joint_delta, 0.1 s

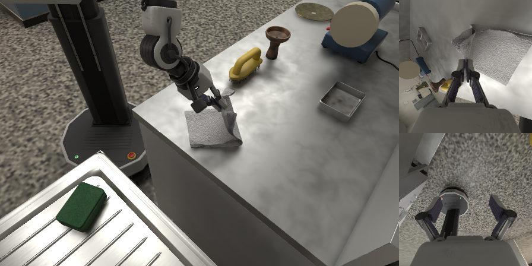R joints 117 0 68 0 -49 0, 680 -248 99, 0 0 -100, 0 -100 0, 96. L joints 126 27 98 -84 -53 55, 520 552 101, -8 64 -77, 9 -76 -64, 3. Torso joints 749. Camera 992 463 566, -63 5 -78, 4 100 3

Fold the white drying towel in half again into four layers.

R501500502501501500500 L435412496516497585497
